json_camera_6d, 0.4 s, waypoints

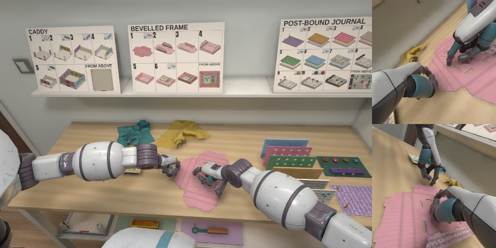R 105 279 977, -2 71 70, -60 -57 56, 0, tips 44 96 117, 39 140 148, 7 50 80. L -80 254 989, -1 84 55, -41 50 -76, 0, tips 45 -96 117, 33 -135 150, 8 -50 80. Base. Camera 1653, -5 -76 -65
{"right": {"position": [0.105, 0.279, 0.977], "rotation": [-0.802, 0.409, -0.435, -0.597, -0.571, 0.564], "gripper": 0.000, "thumb": [0.044, 0.096, 0.117], "index": [0.039, 0.140, 0.148], "middle": [0.007, 0.050, 0.080]}, "left": {"position": [-0.080, 0.254, 0.989], "rotation": [0.911, 0.230, -0.342, -0.412, 0.499, -0.762], "gripper": 0.000, "thumb": [0.045, -0.096, 0.117], "index": [0.033, -0.135, 0.150], "middle": [0.008, -0.050, 0.080]}, "base": [0.000, 0.000, 0.000]}

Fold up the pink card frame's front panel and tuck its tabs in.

{"right": {"position": [0.105, 0.289, 0.986], "rotation": [-0.799, 0.416, -0.433, -0.600, -0.519, 0.608], "gripper": 0.000, "thumb": [0.044, 0.096, 0.117], "index": [0.042, 0.133, 0.151], "middle": [0.007, 0.050, 0.080]}, "left": {"position": [-0.069, 0.262, 0.990], "rotation": [0.902, 0.246, -0.354, -0.430, 0.463, -0.775], "gripper": 0.000, "thumb": [0.045, -0.096, 0.118], "index": [0.046, -0.135, 0.150], "middle": [0.008, -0.050, 0.080]}, "base": [0.000, 0.000, 0.000]}
